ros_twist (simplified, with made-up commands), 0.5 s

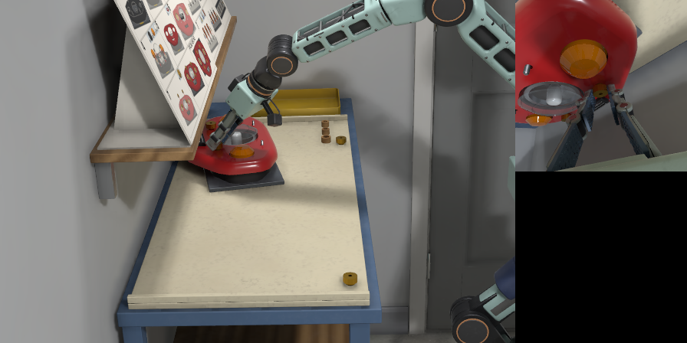R 755 -92 104, 56 -31 -77, 48 88 0, 24. Base. Camera 524 1719 809, 7 -91 -40, -100 -6 -5

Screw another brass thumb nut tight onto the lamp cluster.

twist: {linear: {x: 0.002, y: 0.003, z: 0.000}, angular: {x: -0.01, y: 0.02, z: -0.31}}
gripper: {position: 0.015}
cmd_vel: {linear: {x: 0.000, y: 0.000}, angular: {z: 0.000}}
